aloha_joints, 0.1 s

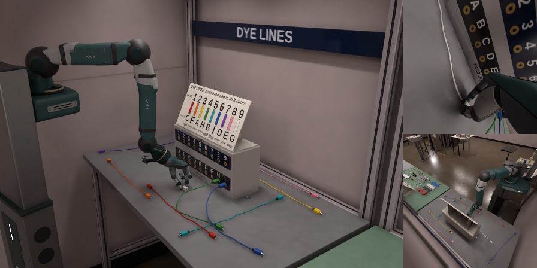R joints 43 79 104 -48 -40, 415 -345 16, -9 -44 -89, 98 -21 0, 3, tips 15 33 124, 16 58 125, 7 43 70. Torso joints 904. Base. Camera -563 -1334 737, 70 63 -34, 67 -74 -1
[0.751, 1.380, 1.821, -0.839, -0.700, 0.03, 0.015, 0.033, 0.124, 0.016, 0.058, 0.125, 0.007, 0.043, 0.070, 0.904, 0.000, 0.000, 0.000]

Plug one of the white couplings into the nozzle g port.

[0.742, 1.439, 1.825, -1.011, -0.902, 0.00, 0.015, 0.038, 0.123, 0.016, 0.054, 0.124, 0.007, 0.043, 0.069, 0.903, 0.000, 0.000, 0.000]
